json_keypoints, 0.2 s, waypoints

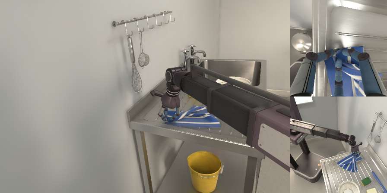R 833 94 922, 31 12 -94, 36 -93 0, 24, tips 0 -20 146, 17 10 147, -17 10 147. Camera 48 365 1428, 89 -20 -42, -27 -96 -12
{"arm": {"points": [795.9, 79.4, 1034.9, 824.7, 114.5, 921.6, 840.6, 73.1, 921.5], "thumb": [0.0, -20.2, 146.2], "index": [17.3, 10.3, 146.9], "middle": [-17.3, 10.3, 147.0]}}

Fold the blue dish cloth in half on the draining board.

{"arm": {"points": [787.1, 93.1, 1036.8, 817.6, 131.8, 925.2, 833.9, 90.7, 924.1], "thumb": [0.0, -20.1, 146.6], "index": [17.2, 10.3, 146.9], "middle": [-17.2, 10.3, 147.0]}}
